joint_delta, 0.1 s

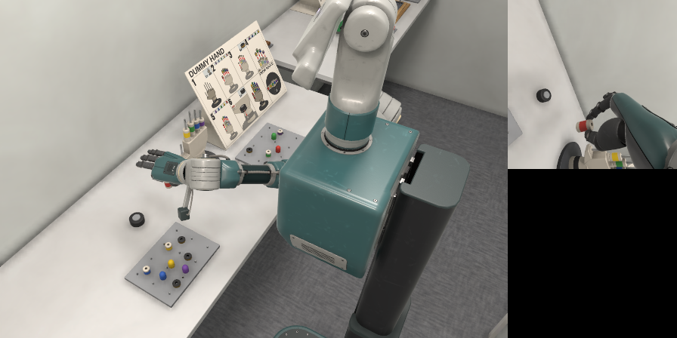R joints 18 18 -45 115 -23 -84 20, 524 -65 936, 34 -45 -83, 93 29 22, 51, tips 14 39 124, 22 69 128, 4 140 114, -16 134 108, -35 118 92. Torso joints 777. Base. Camera -84 523 1809, 35 -60 -71, -86 -50 0

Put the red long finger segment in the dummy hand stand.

R518509540500512472492499t499500500i500498500r500500500l500500500 B500500500
